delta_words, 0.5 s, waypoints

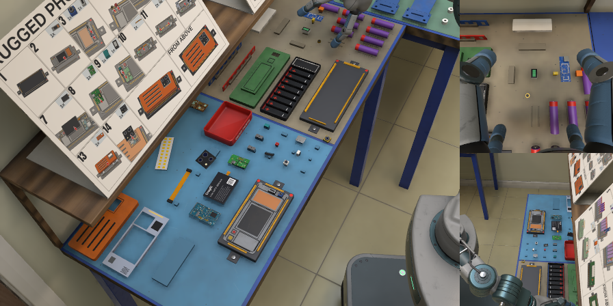R 198 969 1157, -49 82 29, 86 40 31, 154, tips 0 -86 158, 87 0 158, 0 87 158, -87 0 158. Base. Camera 1061, -6 81 58, 100 8 0

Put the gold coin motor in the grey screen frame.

R right 15 down 26 near 30 tipnear 2 tipright 3 close 40t500521499i478500500m500479500r522500500 B500500500
